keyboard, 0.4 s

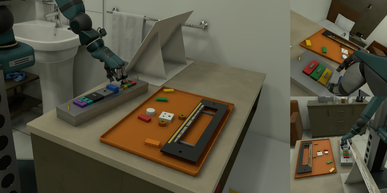R -76 405 969, 15 97 19, 79 0 -61, 23, tips 16 20 124, 15 71 125, 7 45 62. Base. Camera 475, 3 43 90, 100 -6 0

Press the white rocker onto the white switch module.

> d1 f4 x15
